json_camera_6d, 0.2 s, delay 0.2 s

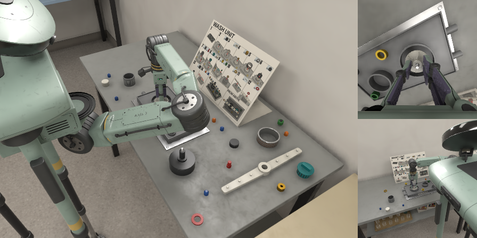R -75 -97 1199, 1 72 69, -8 -69 72, 28. Base. Camera 824, 0 -72 -69
{"arm": {"position": [-0.075, -0.097, 1.199], "rotation": [-0.996, 0.064, -0.056, -0.085, -0.691, 0.718], "gripper": 0.028}, "base": [0.000, 0.000, 0.000]}

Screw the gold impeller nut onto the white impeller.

{"arm": {"position": [-0.074, -0.109, 1.187], "rotation": [-0.998, 0.046, -0.037, -0.059, -0.692, 0.719], "gripper": 0.030}, "base": [0.000, 0.000, 0.000]}
